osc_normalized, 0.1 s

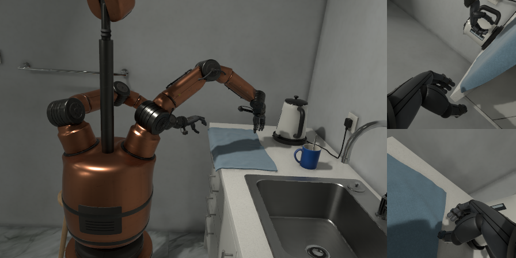R 351 -697 973, -1 0 -100, 87 -49 -1, 34, tips 13 16 105, 18 63 105, 4 63 106, -10 63 102. L 473 -419 920, 37 -59 -72, -38 61 -70, 46, tips 12 -10 105, 18 -69 106, 3 -69 105, -10 -69 102. Camera -1311 -255 1590, 93 -6 -35, -4 -100 7

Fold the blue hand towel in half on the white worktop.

[0.153, -0.018, -0.002, -0.001, -0.007, -0.047, 0.15, 0.000, 0.000, 0.000, 0.000, 0.000, 0.000, 0.000, 0.000, 0.000, 0.000, 0.000, 0.000, 0.018, -0.025, -0.016, -0.006, -0.001, -0.001, -0.13, 0.000, 0.000, 0.000, 0.000, 0.000, 0.000, 0.000, 0.000, 0.000, 0.000, 0.000, 0.000]
